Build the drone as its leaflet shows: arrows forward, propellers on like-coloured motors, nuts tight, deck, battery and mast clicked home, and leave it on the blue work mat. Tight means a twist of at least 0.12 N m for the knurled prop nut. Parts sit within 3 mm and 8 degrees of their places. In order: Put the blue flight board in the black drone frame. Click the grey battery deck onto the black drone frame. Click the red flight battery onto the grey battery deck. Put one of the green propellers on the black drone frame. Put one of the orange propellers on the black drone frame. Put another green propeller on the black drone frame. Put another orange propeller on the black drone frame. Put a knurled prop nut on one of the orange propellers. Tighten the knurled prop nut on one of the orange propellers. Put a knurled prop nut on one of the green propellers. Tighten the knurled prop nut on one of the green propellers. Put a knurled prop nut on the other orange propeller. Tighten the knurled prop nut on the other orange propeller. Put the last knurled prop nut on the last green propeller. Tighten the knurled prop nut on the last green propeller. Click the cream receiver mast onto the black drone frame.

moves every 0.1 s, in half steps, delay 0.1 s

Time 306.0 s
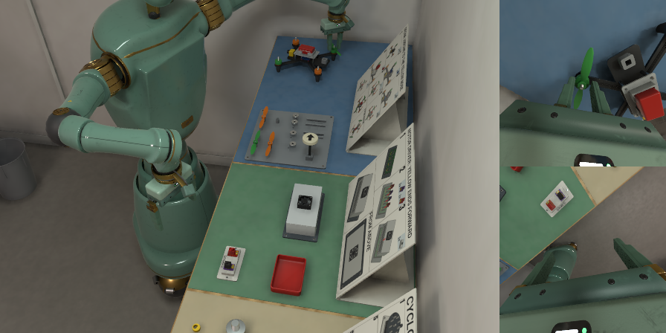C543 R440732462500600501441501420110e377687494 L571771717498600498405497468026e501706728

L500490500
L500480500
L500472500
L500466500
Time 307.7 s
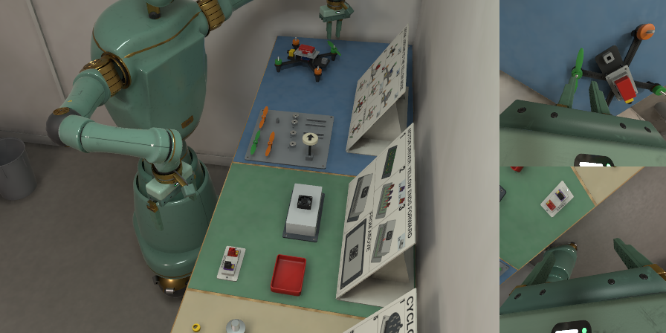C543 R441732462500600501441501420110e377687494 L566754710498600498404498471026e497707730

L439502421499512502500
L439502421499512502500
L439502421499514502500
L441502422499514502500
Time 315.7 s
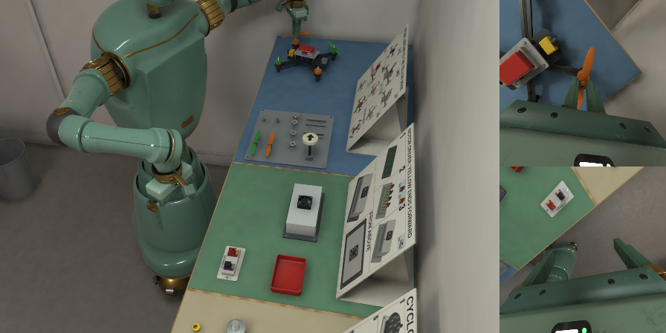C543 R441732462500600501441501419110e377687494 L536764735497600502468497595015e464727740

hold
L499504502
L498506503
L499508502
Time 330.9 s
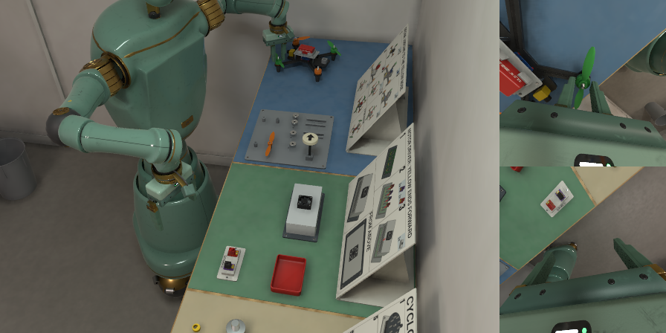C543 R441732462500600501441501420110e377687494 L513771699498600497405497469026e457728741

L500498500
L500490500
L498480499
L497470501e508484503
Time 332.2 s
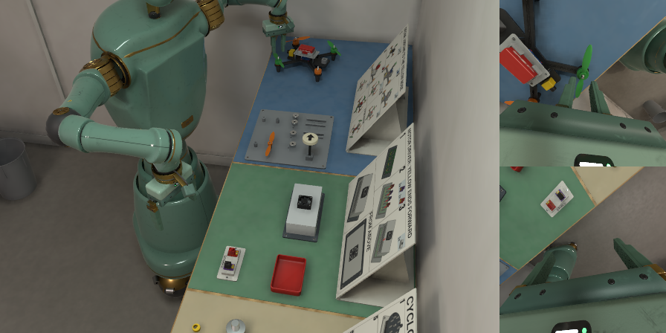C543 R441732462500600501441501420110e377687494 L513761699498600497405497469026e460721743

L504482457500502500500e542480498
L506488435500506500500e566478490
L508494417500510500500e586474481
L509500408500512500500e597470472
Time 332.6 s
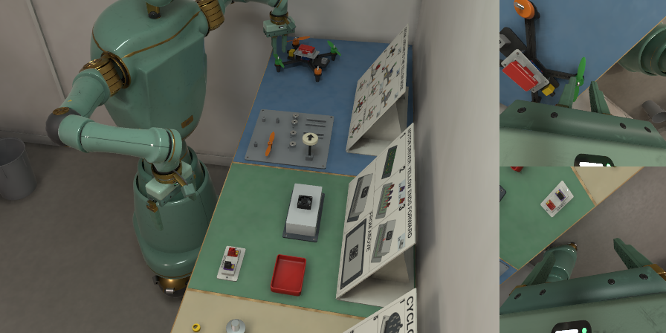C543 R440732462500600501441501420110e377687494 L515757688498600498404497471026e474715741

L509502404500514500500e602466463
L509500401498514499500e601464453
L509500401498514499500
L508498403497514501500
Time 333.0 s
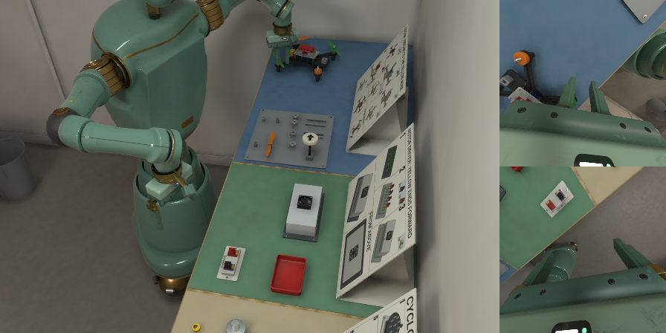C543 R441731462500600501441501419110e377687494 L517758667498600499402497481026e496707731

L501500401497514501500
L495500400498514499500
L487500401498514499500
L484502402497514501500e564462401
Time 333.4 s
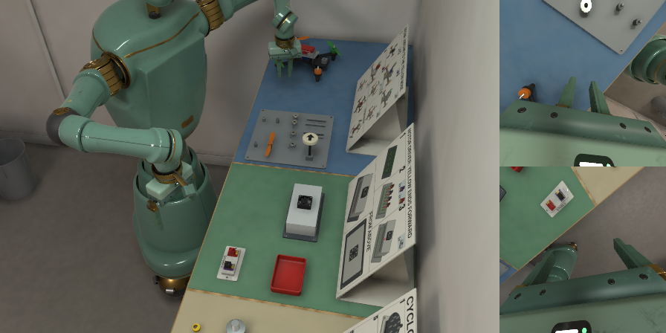C543 R441732462500600501441501420110e377687494 L517758646497600499400497492026e515697712

L480504404497514501500
L479504406498514499500
L475504406498514499500
L475504406497516501500
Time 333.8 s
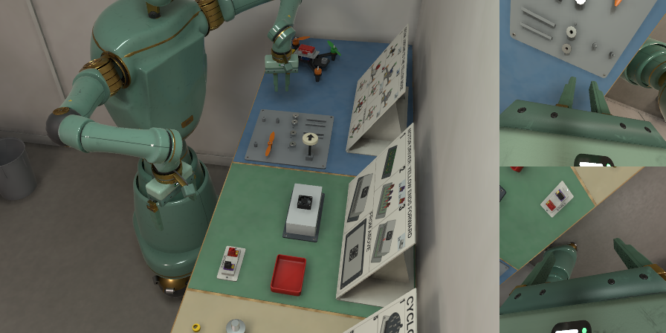C543 R441732462500600501441501420110e377687494 L513759625497600500400497502026e525691689

L476504404497516501500
L477506402497514501500
L479504403498514499500
L479504403498514499500
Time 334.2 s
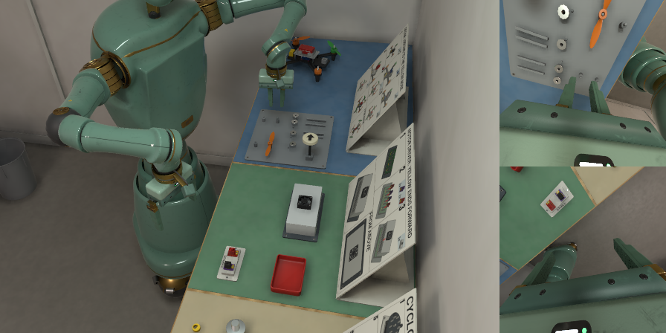C543 R441732462500600501441501420110e377687494 L508760604497600500401497513026e528690666

L478508405497510501500
L477516409497506501500
L484534433
L492550457
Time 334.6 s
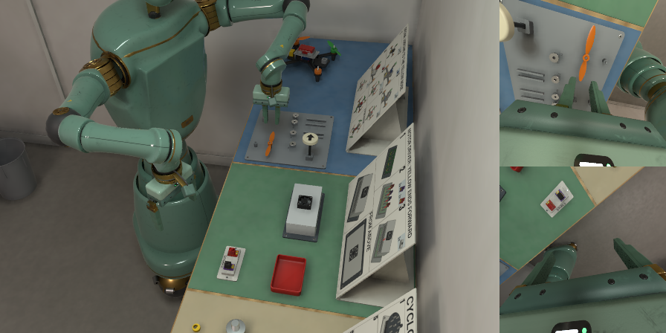C543 R441732461500600501441501420110e377687494 L504763584497600500402497519026e526693647

L497552482
L500540496
L502522501
hold
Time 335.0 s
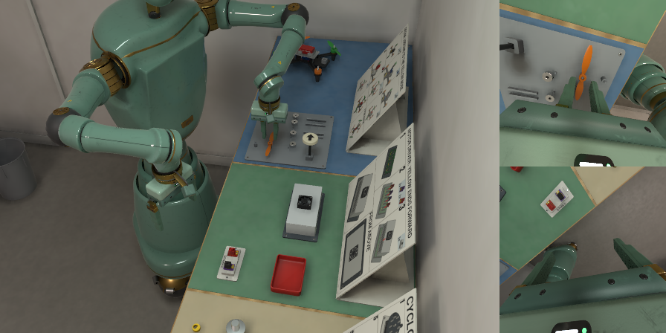C543 R441732462500600501441501419110e377687494 L503773580497600499402497520026e526699644

hold
hold
L499510502
L497520501500500500497
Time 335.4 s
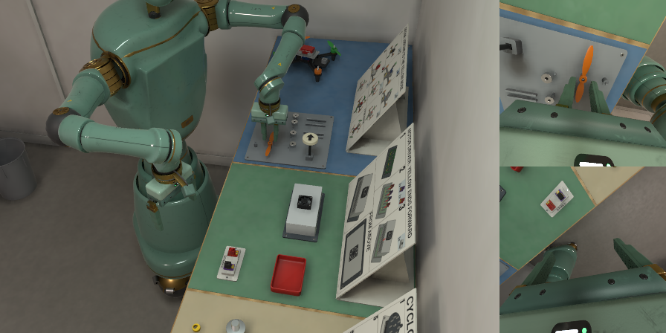C543 R441732462500600501441501420110e377687494 L503773581497600499402497519026e526700644

L498526499
L498524499
hold
L499502502
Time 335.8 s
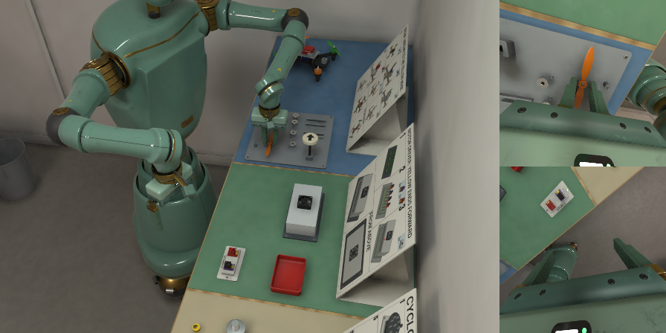C543 R441732462500600501441501420110e377687494 L503778580497600499402497520023e526702643

hold
L499500502500500500494
hold
hold
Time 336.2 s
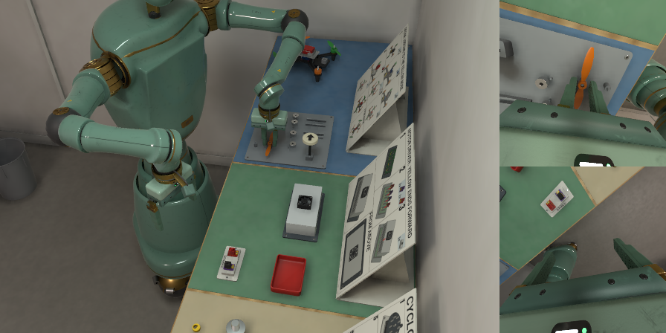C543 R441732462500600501441501420110e377687494 L503779580497600499402497520017e526703643

L500498500500500500494
hold
hold
hold
L499500502500500500494
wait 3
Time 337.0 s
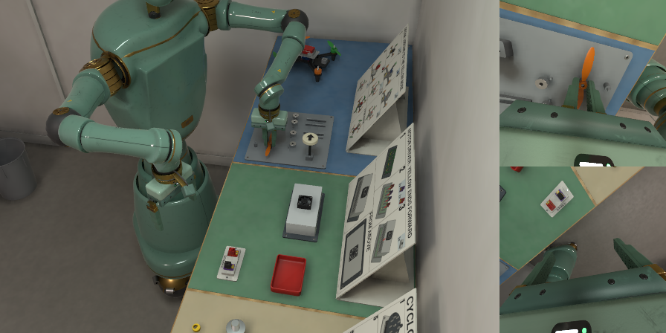C543 R441732462500600501441501420110e377687494 L503779580497600499402497520015e526703643

L500482500
L500464500
L499444502
L501432506500498500500
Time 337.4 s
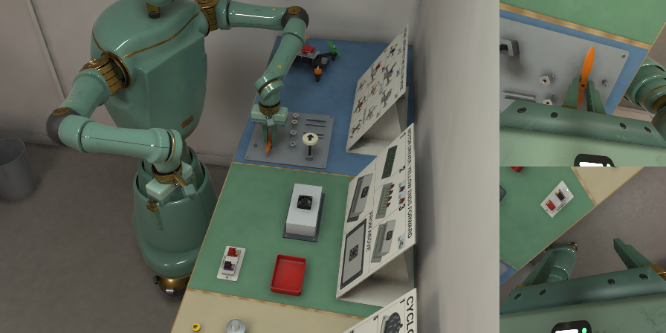C543 R441732462500600501441501420110e377687494 L503772580497600499402497519015e526698644

L508434521500490500500
L515444536500480500500
L523462546500470500500
L526480552502466501500
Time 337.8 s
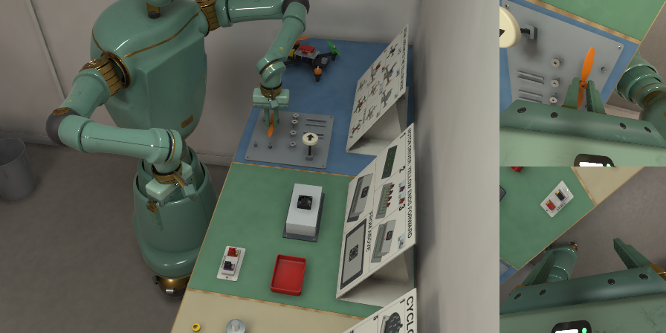C543 R441732462500600501441501419110e377687494 L506760587497600498400497506015e527690652

L527490555502464501500
L527494555502462501500
L527496555501462498500
L525498554501464498500
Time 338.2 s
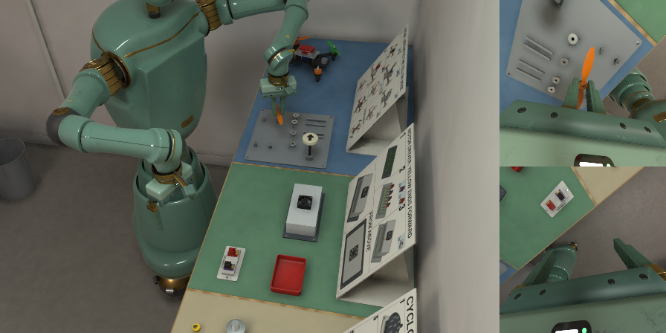C543 R441732462500600501441501420110e377687494 L511759599498600497403497478015e528687665

L526496552502464501500
L526496552502464501500
L525496554500464500500
L525496554500464500500
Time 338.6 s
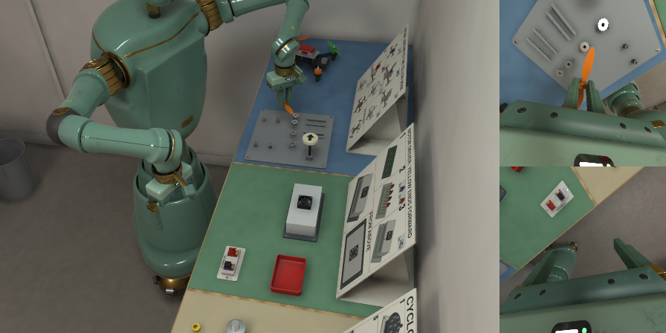C543 R441732462500600501441501420110e377687494 L516758610498600497412497452015e527687678

L528496553501464498500
L526496552501464498500
L526496552502464501500
L525496554502462501500
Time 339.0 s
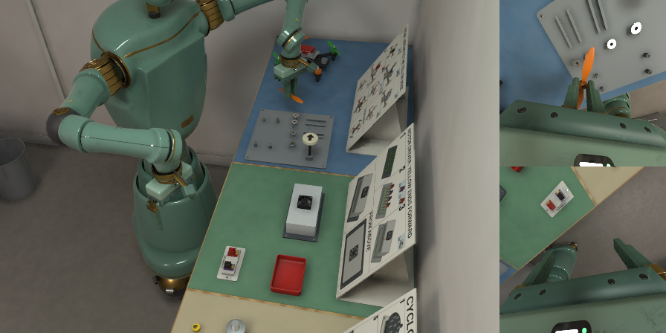C543 R441732462500600501441501420110e377687494 L521757621499600496429497430015e524687691

L525494554500462500500
L525494554500464500500
L525496554502464501500
L528496553503464499500
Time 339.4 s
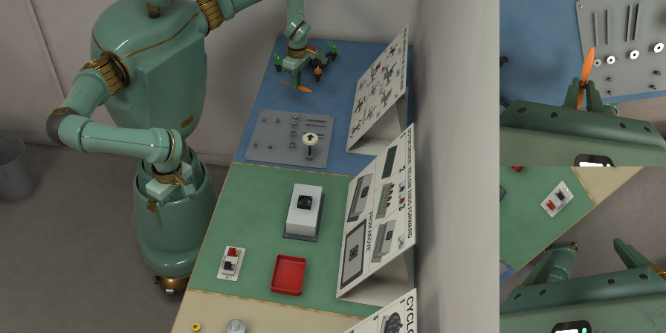C543 R441732462500600501441501420110e377687494 L526756632500600496451496413015e520690702

L528496553501464498500
L526496552500464500500
L526496552500464500500
L527496555501462498500
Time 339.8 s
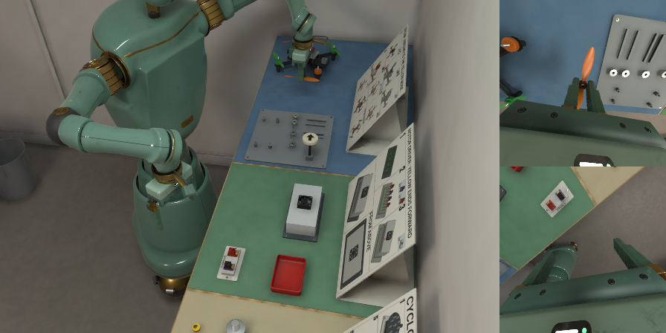C543 R441732462500600501441501420110e377687494 L532756643501600496477496403015e514694712

L525496554503464499500
L525496554502464501500
L528496553500464500500
L527496555501464498500
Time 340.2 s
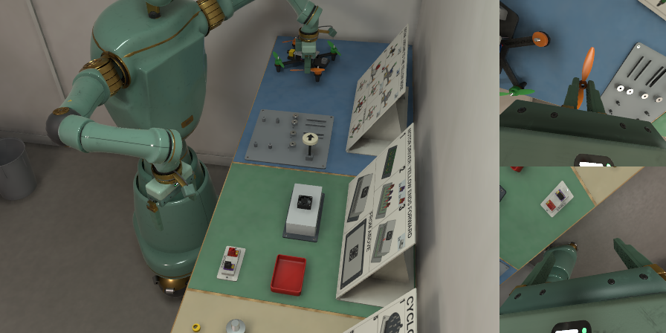C543 R441732462500600501441501420110e377687494 L538755654501600497505497400015e509698720

L527496555501464498500
L527496555500464500500
L532498565500474500500
L535504572503484499500
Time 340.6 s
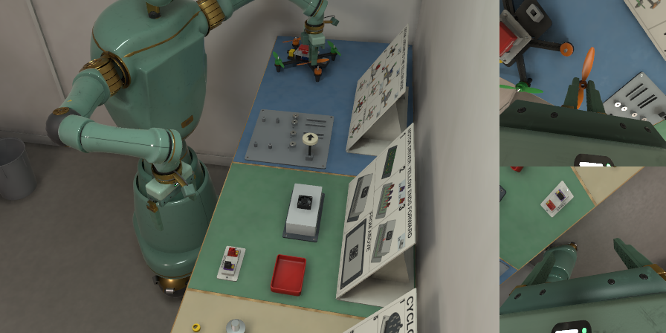C543 R441732462500600501441501420110e377687494 L543754665502600497527496404015e505702724

L529524562
L521540545
L511544524
L503536507
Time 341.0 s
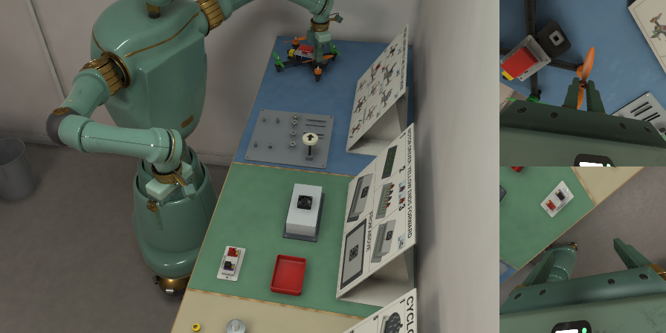C543 R441732462500600501441501420110e377687494 L549762677502600498532498405015e500706728

L500520500498500499500
L500506500
hold
hold
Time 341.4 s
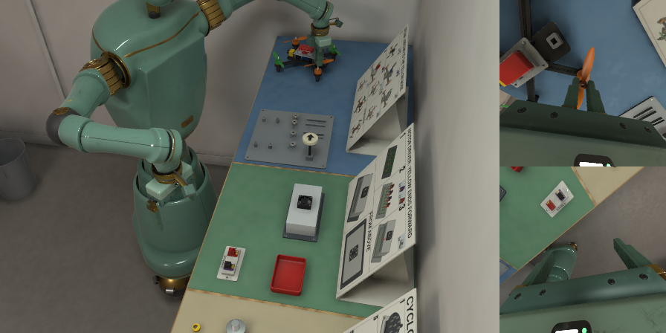C543 R441732462500600501441501420110e377687494 L549764677503600498532497405015e500706728

L498502499
L499504497
L498506499
L500508500
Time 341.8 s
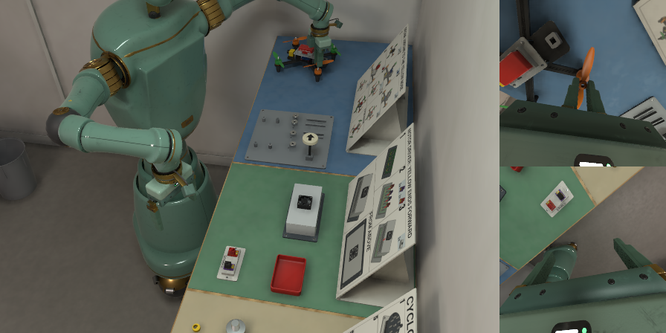C543 R441732462500600501441501420110e377687494 L549765676503600498532497405015e500706728

L500508500
L500506500
L498506499
L498506499
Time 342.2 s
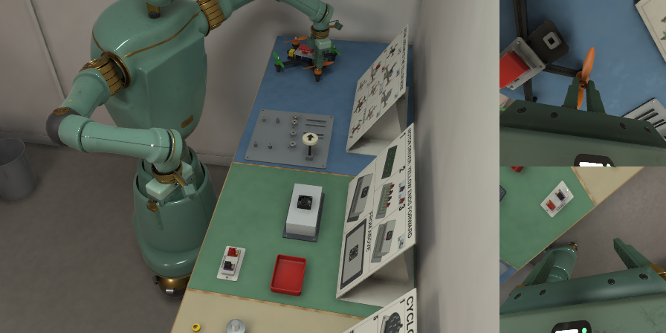C543 R441732462500600501441501420110e377687494 L549767676503600498532497405015e500706728

hold
L499504502
hold
hold
L498504499
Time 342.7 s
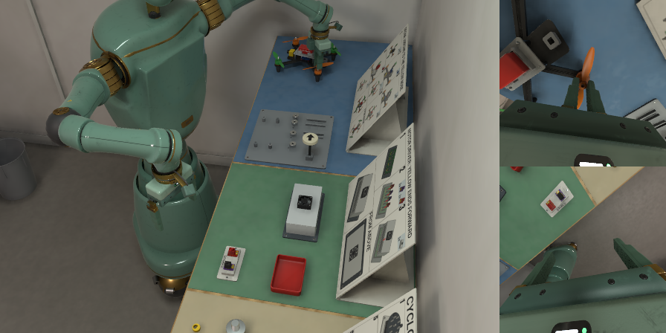C543 R441732462500600501441501420110e377687494 L549768676503600498532497405015e500706728

L500506500
L500508500
L500508500
L500508500
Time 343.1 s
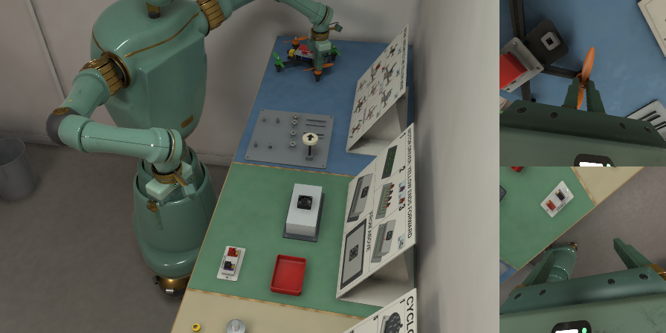C543 R441732462500600501441501420110e377687494 L549769676502600498532497405015e500706728

L498506499
L498504499
L500502500
L500502500
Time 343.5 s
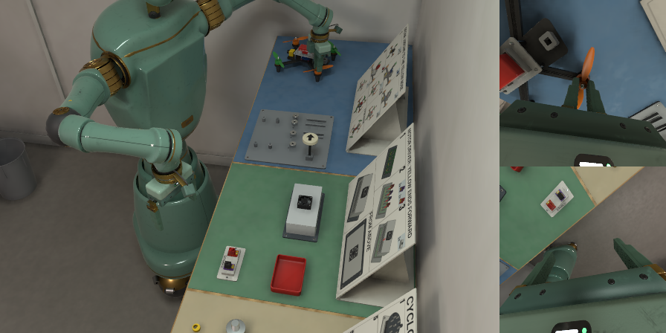C543 R441732462500600501441501419110e377687494 L549771676503600498532497405015e501706728

hold
hold
L500500500500500500514
L500498500500500500511
hold
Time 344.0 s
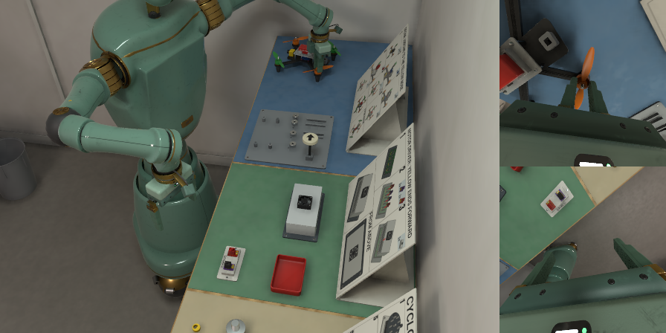C543 R440732462500600501441501420110e377687494 L549771676503600498532497405029e501706728

hold
L497490501
L497480501
L500470500
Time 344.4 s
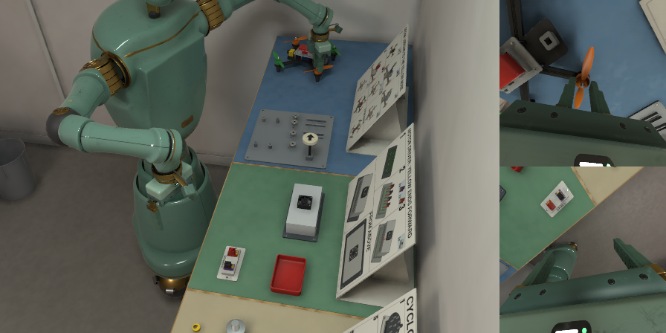C543 R441732462500600501441501420110e377687494 L549769676502600498532497405026e501706728

L500464500
L500464500
L500470500
L500484500
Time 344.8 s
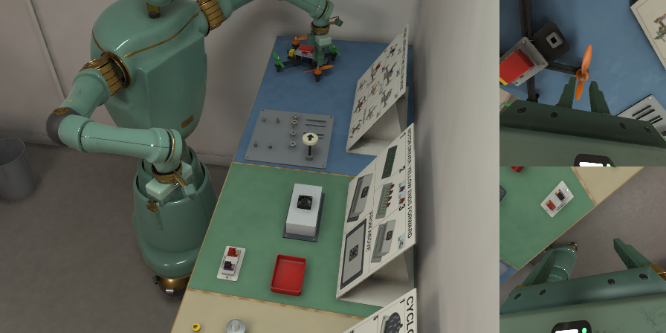C543 R441732462500600501441501420110e377687494 L549761676503600498532497405026e500705728

hold
hold
L499498502
hold
L495492492
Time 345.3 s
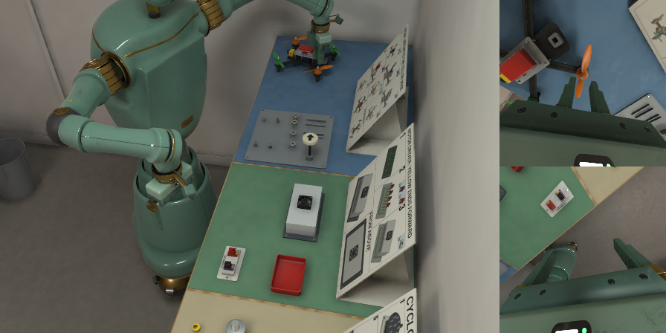C543 R441732462500600501441501420110e377687494 L549761676502600498532497405026e500705728

L490486479500498500500
L481488459500494500500
L474496441500490500503
L468502425500486500500
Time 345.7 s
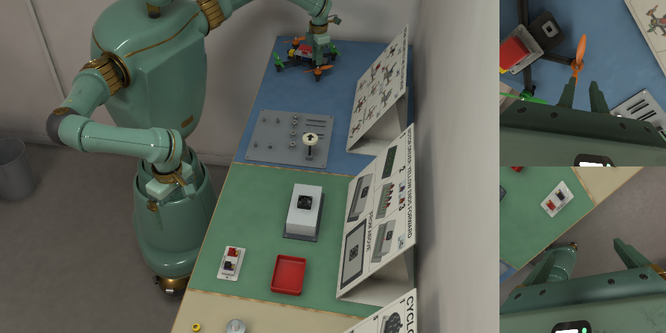C543 R440732462500600501441501420110e377687494 L546759668503600498536497407028e503703725

L464504415500486500500
L462504414499484502500
L461502413497484501500
L461504413498484499500
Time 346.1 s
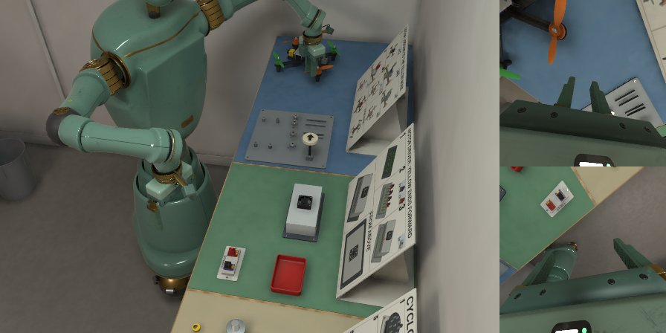C543 R441732462500600501441501420110e377687494 L538760649503600499546498411029e512698716

L462504411498484499504
L462504411499484502500
L462506411499484502500
L463514412498484499500e536476418
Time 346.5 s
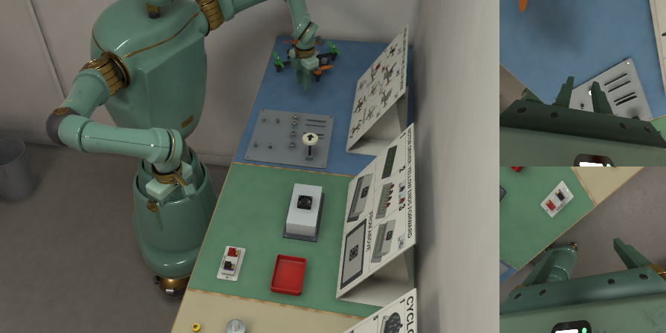C543 R441732462500600501441501420110e377687494 L530761629503600500557498418033e521693701

L466524419498486499500e530484420
L476540442497490501500e521500437
L488554471e513518465
L495550490
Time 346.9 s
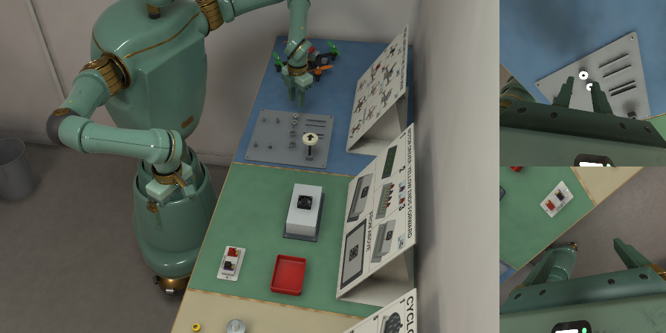C543 R441731461500600501441501420110e377686494 L524770616503600499563498422033e526693687

L498540499
L501520498
hold
L501500503
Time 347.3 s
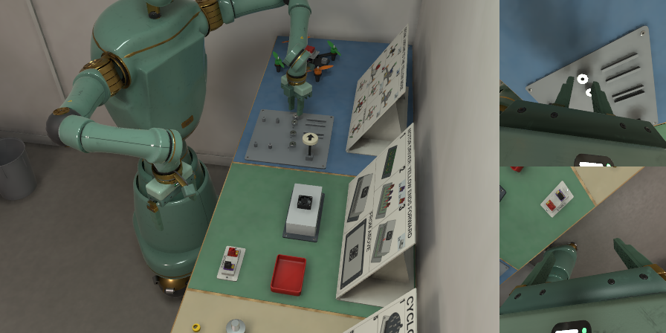C543 R441732462500600501441501419110e377687494 L524775616503600499563497422033e527696685

hold
L499502502
L500510500
L499522502500500500497
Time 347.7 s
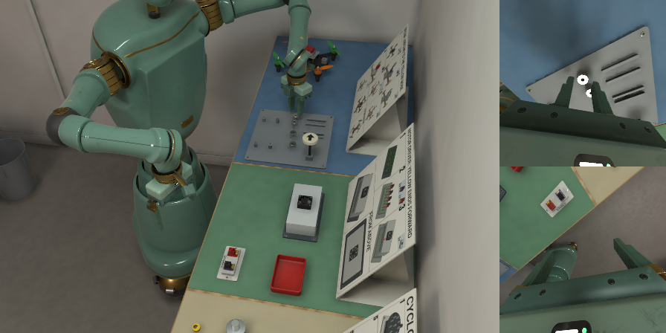C543 R441732462500600501441501420110e377687494 L524776616503600499563497422033e527696686

L501528503
L501528503
L499516502
hold
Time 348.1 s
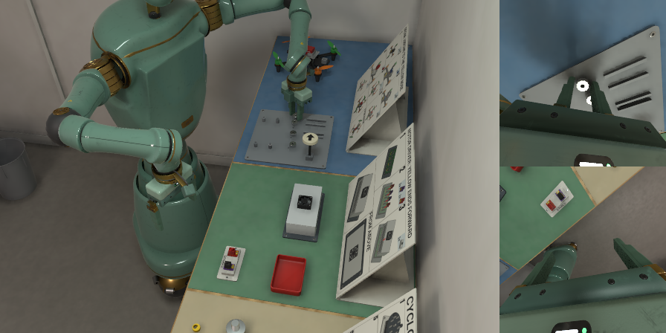C543 R441732462500600501441501420110e377687494 L524782616503600499563497422030e527699685

hold
L500498500500500500494
hold
L499500502500500500494
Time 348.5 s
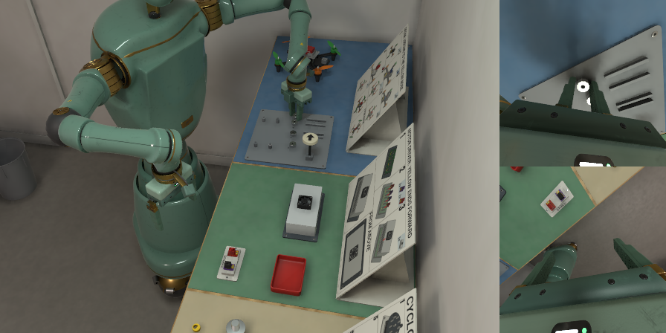C543 R441732462500600501441501420110e377687494 L524782616503600499563497422024e527699685

L499500502500500500494
hold
hold
L500498500500500500494
hold
hold
L499500502
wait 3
L497484501
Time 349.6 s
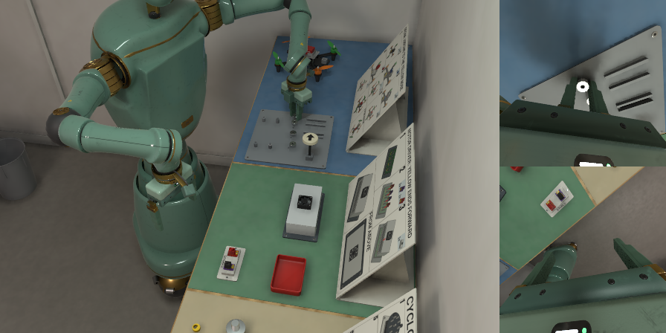C543 R441732462500600501441501420110e377687494 L524782617503600499563497422022e527699685

L499466502
L499446502
L501434506
L509430523
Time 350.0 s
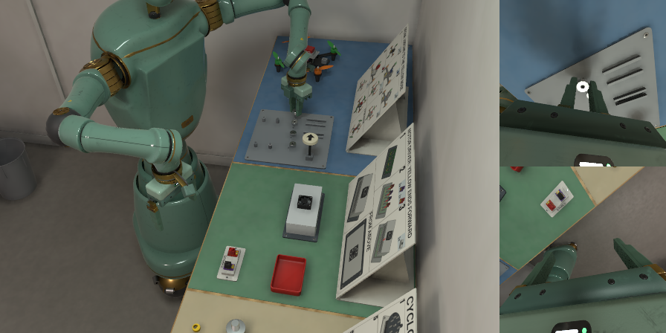C543 R441732462500600501441501420110e377687494 L524773617503600498563497422022e526694688

L518434542
L528452563500492500500
L533474578503482499500
L536486585503476499500
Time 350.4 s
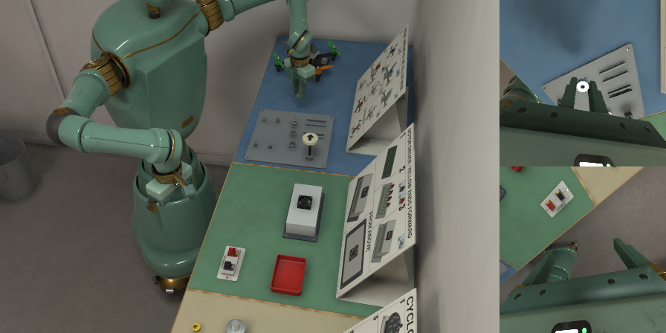C543 R441732462500600501441501419110e377687494 L529761627503600498566497425022e521693702

L535490586500472500500
L537490588500470500500
L538490589503470499500
L538488589503470499500
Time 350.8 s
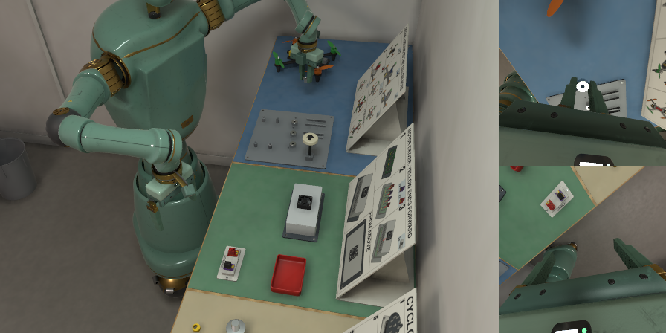C543 R441732462500600501441501420110e377687494 L536759643503600498578496438022e514696713

L537490588502470501500
L537492588502470501500
L537494588503470499500
L532504580501472498500
